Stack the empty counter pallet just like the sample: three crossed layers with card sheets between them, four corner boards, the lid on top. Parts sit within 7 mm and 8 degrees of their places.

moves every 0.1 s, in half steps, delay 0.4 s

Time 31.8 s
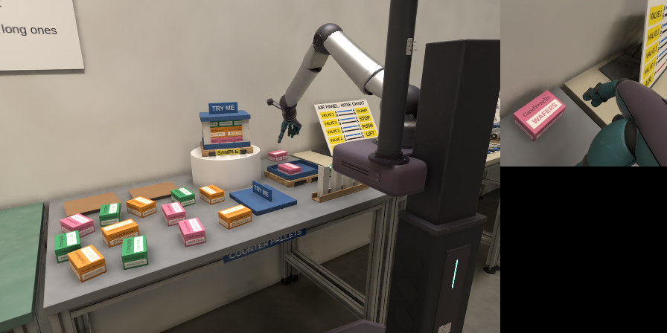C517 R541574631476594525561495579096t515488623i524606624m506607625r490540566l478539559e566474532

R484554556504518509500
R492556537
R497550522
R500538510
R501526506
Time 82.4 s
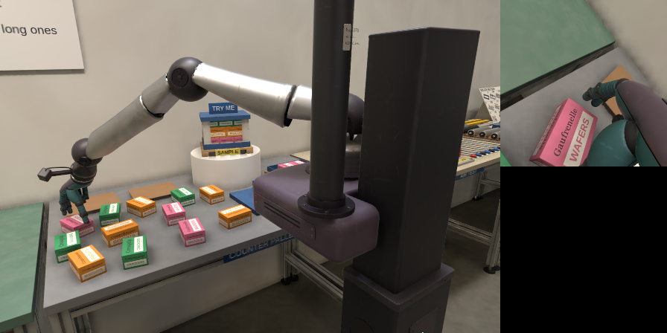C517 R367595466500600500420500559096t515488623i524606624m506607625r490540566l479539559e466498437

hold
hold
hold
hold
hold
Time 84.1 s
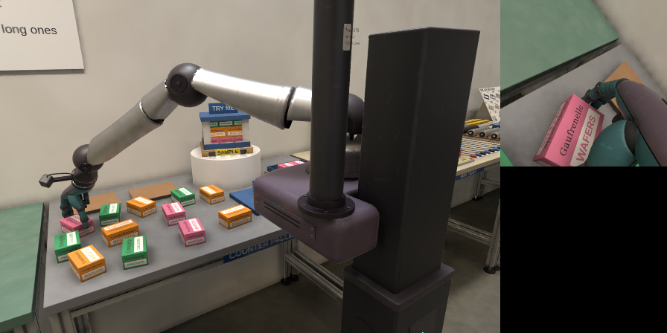C517 R366598466500600500420500559084t515498624i524597625m506598625r490540566l479539559e465501437

Rt500516501i499492501m500494500l501500497
Rt501515501r500500497
Rr500500497l501501498
Ri500491501l501500498
Rr500500497l500500498
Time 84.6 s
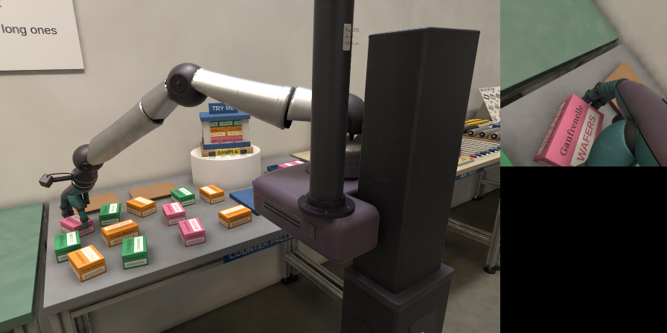C517 R366598466500600500420500559082t515500624i524596625m506597625r490540563l479539557e465501437

Rl500500498
Rm500494500r500501497l500500498
hold
R503494499r500501498l500501498
R503490499
R503480499
R503468499r499501499l500501499
R504452501
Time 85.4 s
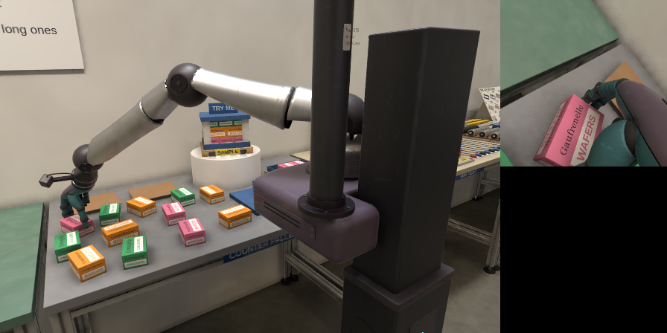C517 R366598466500600500420500559082t515500624i524596625m506597625r490541558l479540552e465501437

R506432502
R516416504
R537410510
R565416520
R591436530498502499500
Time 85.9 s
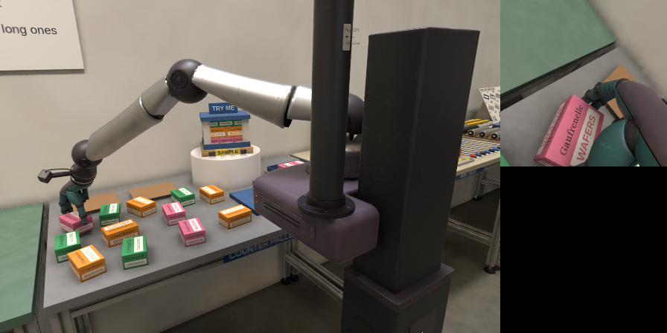C517 R366593466500600500420500559082t515500624i524596625m506597625r490542556l478541551e467496437

R609456535t502514501i499492501r500501499
R620476539498504499500
R624488539500504500500
R626496540500506500500
R626498540501506498500
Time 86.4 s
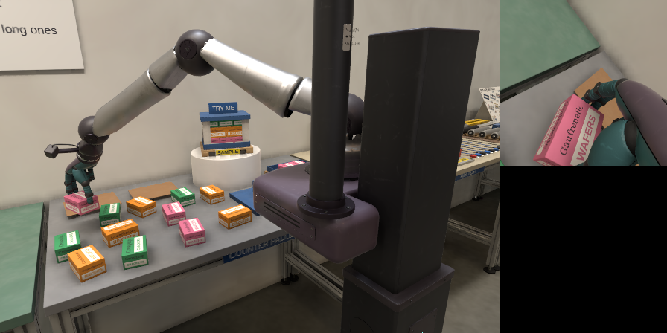C517 R376578469500600500420500560082t515500624i524596625m506597625r490542556l478541551e476477438

R627500538501506498500
R627500538501506498500
R628500534500506500500
R628498534498506499500
R630494537498508499500
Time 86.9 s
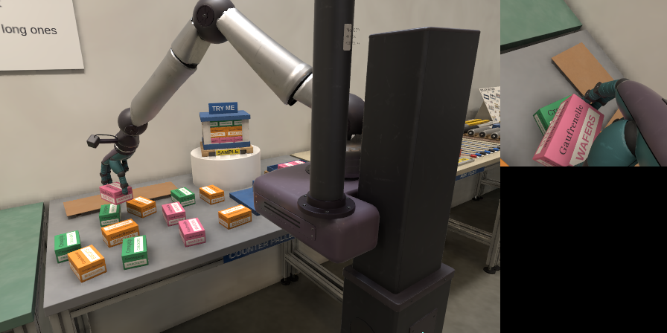C517 R401576477500600500422500562082t516500624i524596625m506597625r490543556l478541551e486463437

R629494539500508500500
R626494540500508500500
R624496539500508500500
R624496539500508500500t500514500e535476505
R626496540501508498500
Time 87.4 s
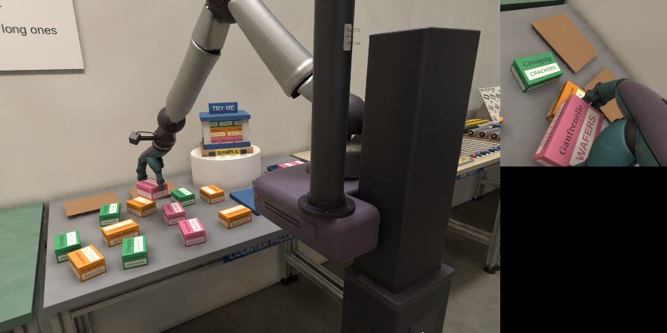C517 R426576484500600500425500566082t516500624i524596625m506597625r490543556l478541551e494455434

R627498542501508498500
R626498546500508500500e540484525
R626496551498508499500
R623494554498508499500e548486536
R620494555498508499500
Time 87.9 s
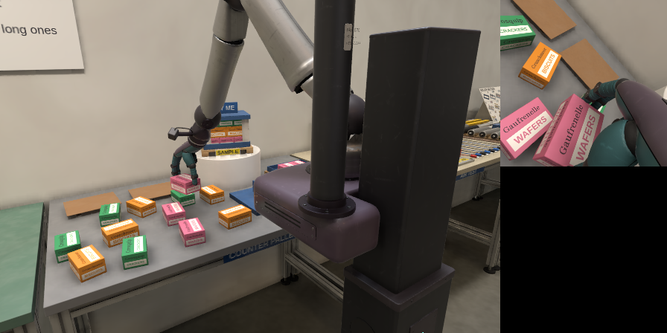C517 R451575492500600500428500570082t516500624i524596625m506597625r490543556l478541551e501450435

R617496558500508500500
R616498559500508500500
R617500564500510500500
R615498568500510500500
R614498569501508498500t499514501
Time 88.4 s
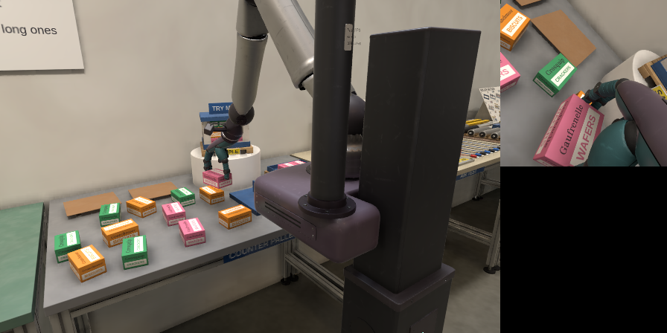C517 R476575502500600500432500574082t516500624i524596625m506597625r490543556l478541551e510447442

R613496569500508500500
R613496567500508500500e532514545
R613496567500508500500
R612498564500508500500
R611496568501508498500
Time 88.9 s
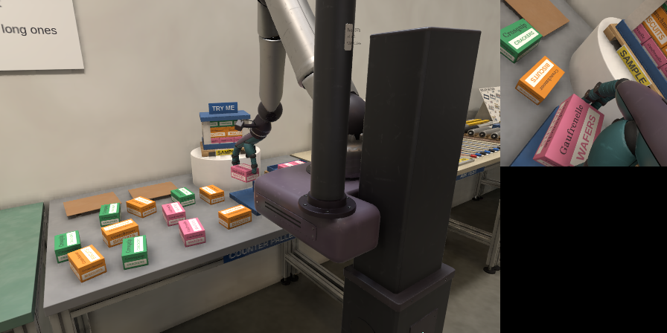C517 R499575515500600500437500578082t515500624i524596625m506597625r490543556l478541551e519448452

R607496571502508501500
R602496578502508501500
R598496584500508500500
R593496591500508500500
R589498596t502514501
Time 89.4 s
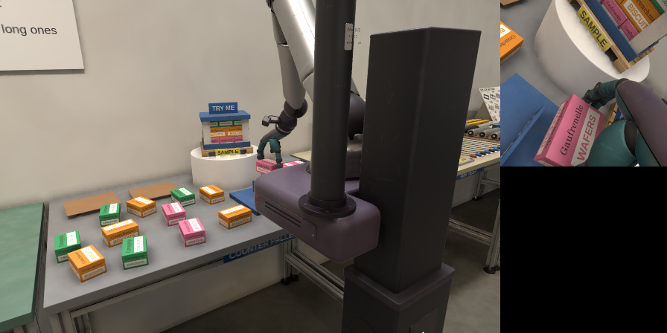C517 R521574529501600500441501581082t515500624i524596625m506597625r490543556l478541551e525452461

R584500598503506499500
R580500601503506499500
R578500602503506499500
R575498603500506500500
R569496601
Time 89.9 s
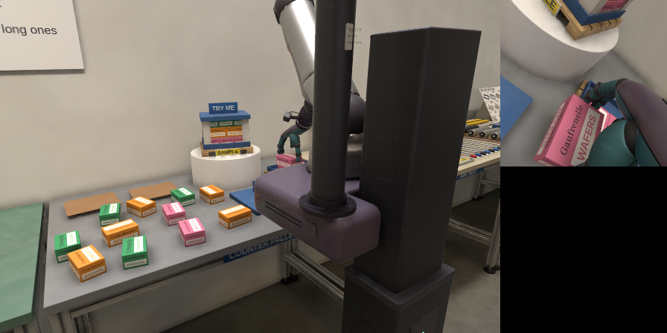C517 R540574547500600500445500584082t515500624i524596625m506597625r490543556l478541551e531460472

R565496595500504500500
R561500585502504501500
R554506569
R540516546
R524522527
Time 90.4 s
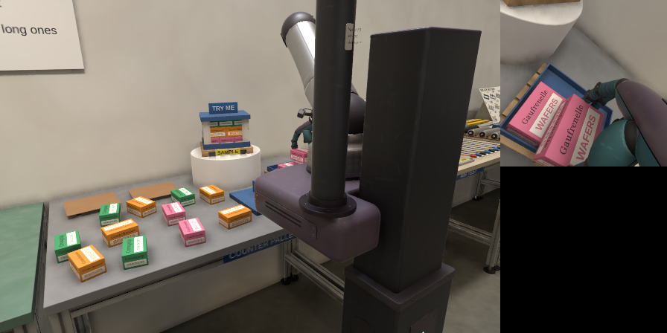C517 R556574567501600500448501586081t516500624i524596625m506597625r490543556l478541551e537474484

R511524511
R505518504
hold
R501504498t500514500
hold
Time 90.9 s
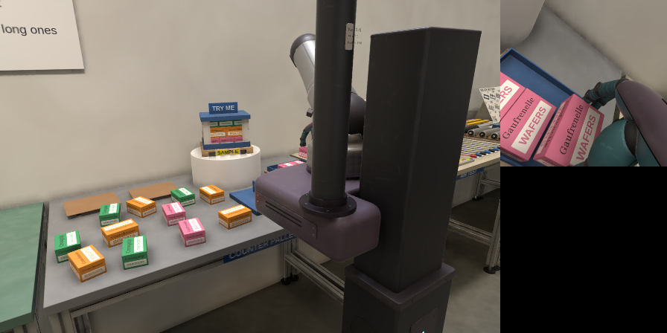C517 R565577579500600500450500586081t516500624i524596625m506597625r490543556l478541551e543484490

hold
hold
hold
hold
hold
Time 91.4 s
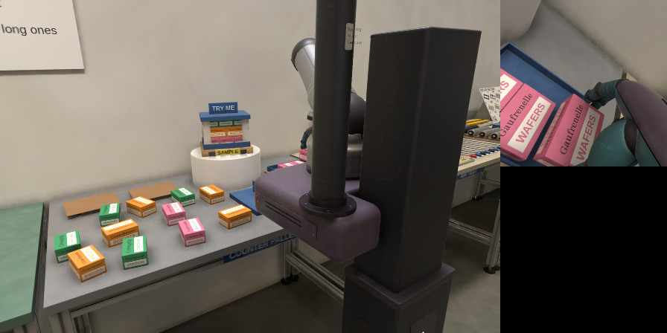C517 R565579580500600500450500586081t515500624i524596625m506597625r490543556l478541551e543485490

R497498497
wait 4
R500502496
R500508496
R500518494
R502524494
R502528494
R501528496
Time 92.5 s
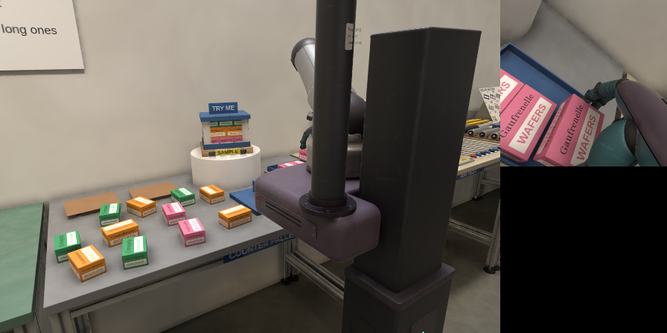C517 R565579579500600500450500586081t515500624i524596625m506597625r490543556l478541551e543485490

R500526496
R499522497
R499520497
R497518497
R498516495
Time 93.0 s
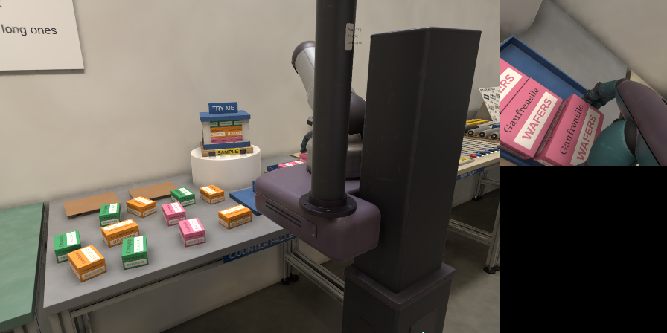C517 R565585579500600500450500586081t515500624i524596625m506597625r490543556l478541551e544488492

R498514495
hold
hold
hold
hold
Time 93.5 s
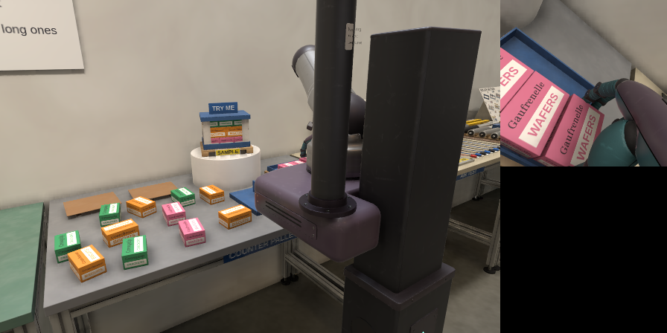C517 R565589579500600500450500586081t515500624i524596625m506597625r490543556l478541551e544490492

R499498497
hold
hold
R499498497
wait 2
R499498497
hold
Rt500508501i500495501m500497500
Rt500501500i500499500m500499500
Rt500498500i500502500m500502500
Rt500496500i500504500m500504500
Rt500490499i500509499m500509500r500499502l500499501
Rt500489498r500499504l500499503
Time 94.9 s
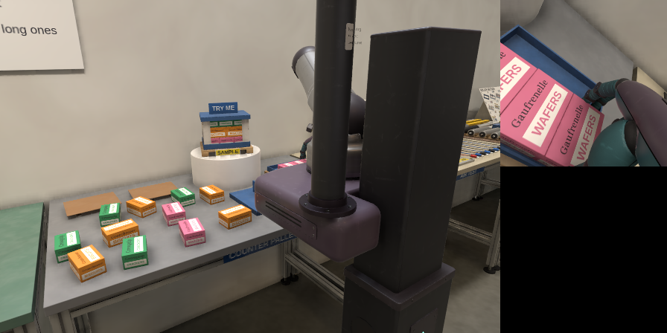C517 R564590578500600500450500586083t515499624i524597625m506597625r490543556l478541551e544490492

Rt500493499r500498507l501498506
Rr500499506
hold
Rr500500502l500500502
Rt500501500r500500502l500500502
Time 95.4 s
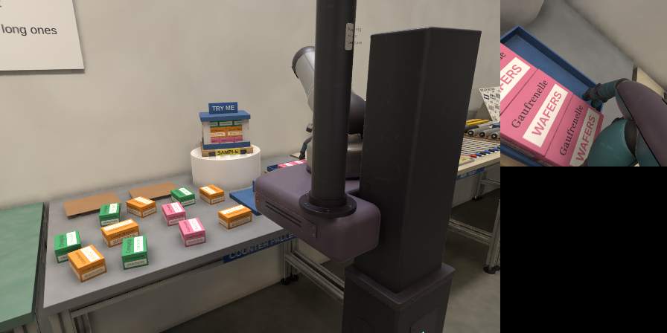C517 R564590578500600500450500586096t515487623i524606624m506606625r490541560l478540554e544490492

Rr500500502
Rr500500502l500500502
hold
hold
R499492497
R499486497
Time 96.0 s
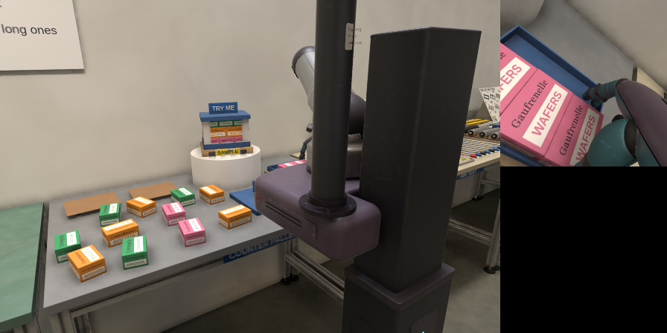C517 R564590578500600500450500586096t515487623i524606624m506606625r490540565l479539559e544490492

R499476497
R499468497
R499454497
R495440491
R481432473
R467434448e469424460
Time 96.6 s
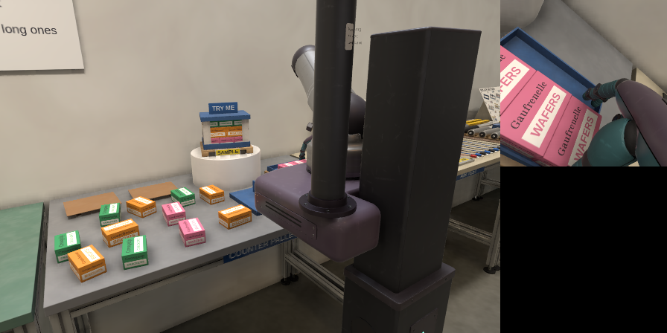C517 R564588578500600500450500586096t515488623i524606624m506606625r490540566l479539560e544488492

R449446423
R438462406
R429478396498502499500
R428486394
R425492392
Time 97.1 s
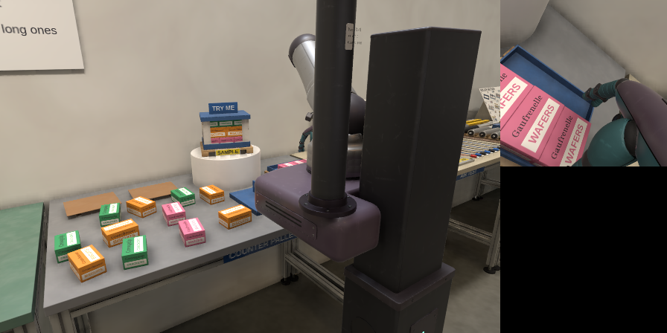C517 R561577574500600501450499587096t515488623i524606624m506606625r490540566l479539560e539477486

R425496392
R423498392500502500500e477438433
R422498393
R417498400
R412500409498502499500
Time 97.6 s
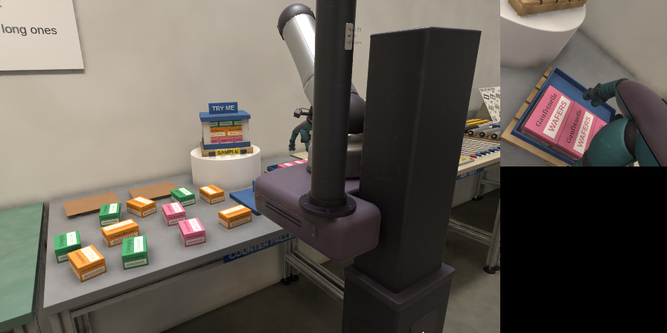C517 R547573554501600501451500587096t515488623i524606624m506606625r490540566l479539560e530461473

R407500415
R403502420497502501500
R401502424
R397502429500502500500
R395502430500504500500
